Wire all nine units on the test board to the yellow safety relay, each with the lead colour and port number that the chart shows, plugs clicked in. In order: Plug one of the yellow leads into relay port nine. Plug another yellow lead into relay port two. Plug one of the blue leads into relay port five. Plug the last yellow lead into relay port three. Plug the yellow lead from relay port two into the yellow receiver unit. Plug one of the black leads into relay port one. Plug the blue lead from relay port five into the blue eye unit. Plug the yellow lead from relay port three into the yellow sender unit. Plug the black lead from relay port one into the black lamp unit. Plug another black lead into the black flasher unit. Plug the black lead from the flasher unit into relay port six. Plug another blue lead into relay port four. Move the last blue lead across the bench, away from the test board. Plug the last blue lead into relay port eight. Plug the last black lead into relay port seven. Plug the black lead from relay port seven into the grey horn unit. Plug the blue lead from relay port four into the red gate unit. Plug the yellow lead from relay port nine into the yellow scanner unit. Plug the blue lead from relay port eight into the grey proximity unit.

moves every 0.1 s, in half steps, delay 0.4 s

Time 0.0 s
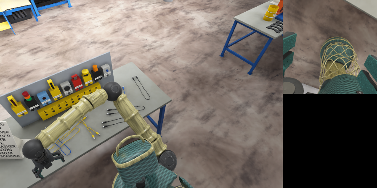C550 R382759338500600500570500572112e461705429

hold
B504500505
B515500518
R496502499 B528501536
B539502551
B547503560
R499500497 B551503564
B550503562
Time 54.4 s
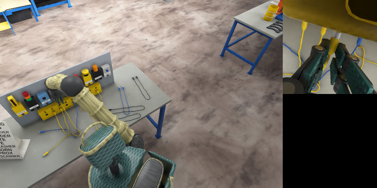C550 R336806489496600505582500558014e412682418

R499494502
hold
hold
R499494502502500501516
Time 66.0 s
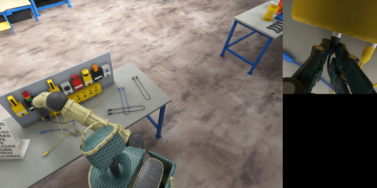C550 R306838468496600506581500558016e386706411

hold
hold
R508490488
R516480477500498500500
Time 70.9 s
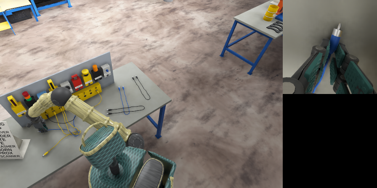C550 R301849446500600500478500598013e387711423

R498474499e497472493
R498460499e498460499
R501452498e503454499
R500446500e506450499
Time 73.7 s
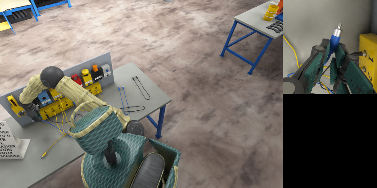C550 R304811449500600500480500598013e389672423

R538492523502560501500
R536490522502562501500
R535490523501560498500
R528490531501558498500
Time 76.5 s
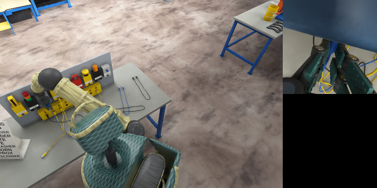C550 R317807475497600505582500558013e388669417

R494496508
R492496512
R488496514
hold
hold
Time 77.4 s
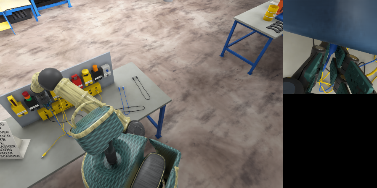C550 R316806476497600505582499557013e388669417

R509496487
R520496475
R525498471497502498500
R519498479492502494500
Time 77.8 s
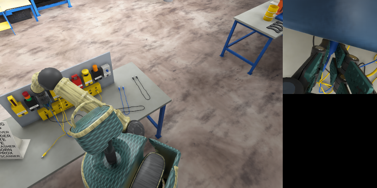C550 R316806476496600506582500558013e389668417

R504500493492500494500
hold
R500500500
R502496497
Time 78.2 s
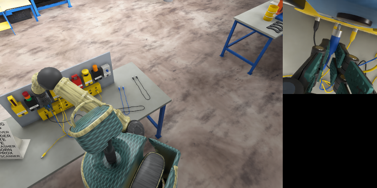C550 R319806472496600506582500557013e390666415

hold
hold
hold
hold
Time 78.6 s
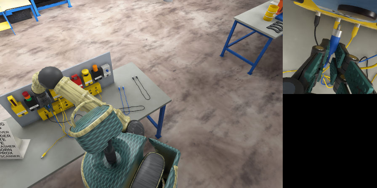C550 R320807472499600502582500557013e390666416

hold
R493496507500498500500
R487496515500496500500
R485498519503498502500
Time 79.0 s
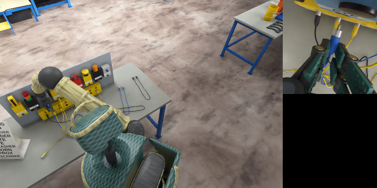C550 R320807471499600502582500557013e390666416

R486500517505498503500
R492498509505500503500
hold
hold
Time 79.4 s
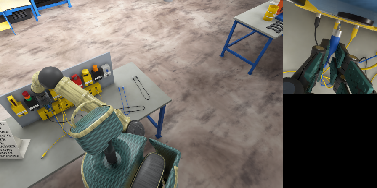C550 R319806473499600502581500558013e390667418

R506498492
R513498480
R518498476498500499500
R514498483495500497500
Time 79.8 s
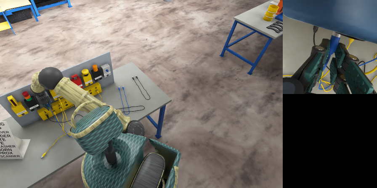C550 R317806475497600504581500558013e389668418

R506500494495500497500
hold
hold
hold
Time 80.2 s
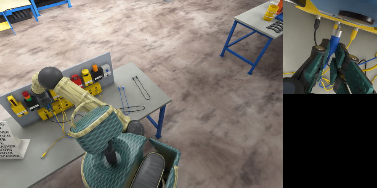C550 R319806472497600504581500559013e390666416

hold
hold
R493500507
R487498515
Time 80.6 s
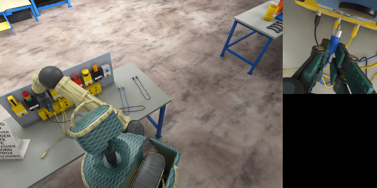C550 R320806471498600502581500559013e391666417

R485498519502500501500
R486498517505500503500e492508494
R492500509
R495498504503500502500
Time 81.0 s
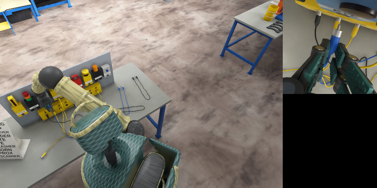C550 R320806472498600502581500559013e390666417

hold
hold
R506498492
R512498482
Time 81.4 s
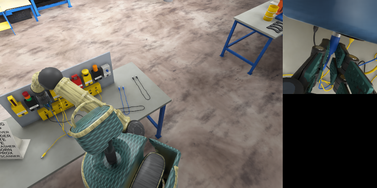C550 R317806475498600504581500559013e389668417

R517498478498500499500
R514498483495500497500
R507500493
hold
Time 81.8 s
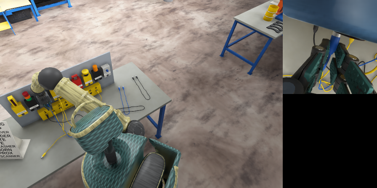C550 R317806475497600504581500559013e389667417

hold
hold
hold
hold
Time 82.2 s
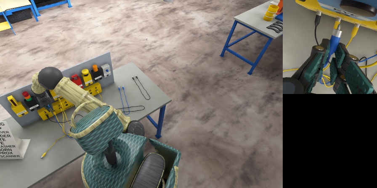C550 R320806471498600503581500559013e390666416

R493500507
R486500514
R483498518502500501500
R486498517505500503500
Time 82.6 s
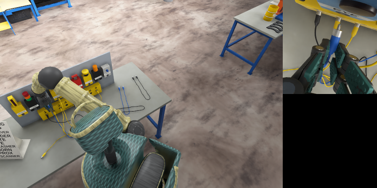C550 R320806471498600503581500559013e390666416

R493498510
hold
hold
R506498492
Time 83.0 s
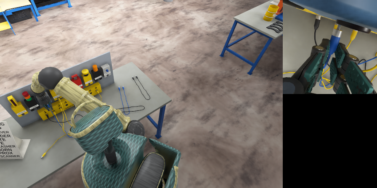C550 R318806474498600503581500559013e389667417

R513498480
R516498477498500499500
R511498483495500497500
R506500494
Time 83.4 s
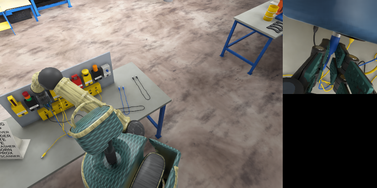C550 R317806475497600504581500559013e389668417

hold
hold
hold
hold
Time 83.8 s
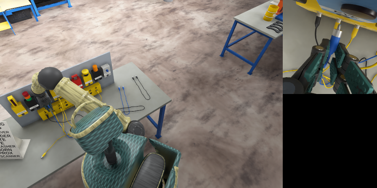C550 R320806471498600503581500559013e390666416

hold
R494502508
R487500515
R485500519503500502500
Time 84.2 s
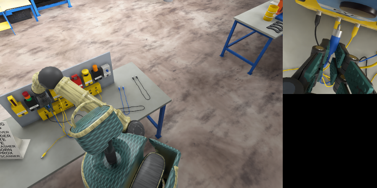C550 R320806471498600502581500559013e390666416

R486498517505500503500
R493498510
hold
hold
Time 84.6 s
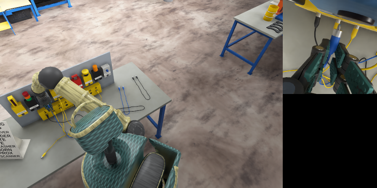C550 R319806473498600502581500559013e390667417

hold
R506498492
R513498480
R518498476498500499500
